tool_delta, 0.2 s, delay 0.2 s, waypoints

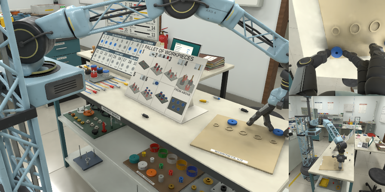R 524 531 862, -1 100 1, -72 -1 70, 34, tips 0 -30 175, 30 104 172, 0 27 178, -30 106 171. Base. Camera 566, 0 41 91, 100 1 0

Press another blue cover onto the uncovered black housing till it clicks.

R509507421500500498485t500506498i500496502m500491497r500493504 B500500500
